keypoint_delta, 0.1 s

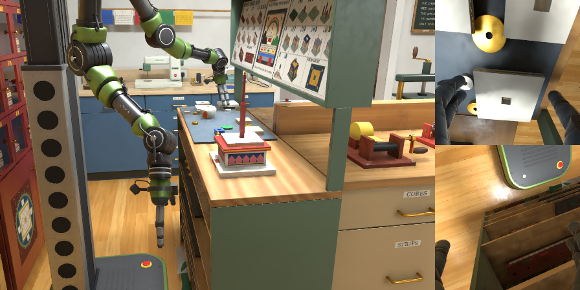R -145 532 963, 5 98 21, 2 -21 98, 126, tips 0 -88 137, 12 87 138, -12 87 138. L 32 364 1955, 17 98 3, -18 0 98, 118, tips 0 68 145, 12 -67 147, -12 -67 147. Base. Camera 1277, 0 30 95, 100 -1 0

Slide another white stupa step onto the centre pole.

R500500500500500500500500500t500500500i500500500m500500500 L500510500502500491499500510t500496500i500504500m500503500 B500500500
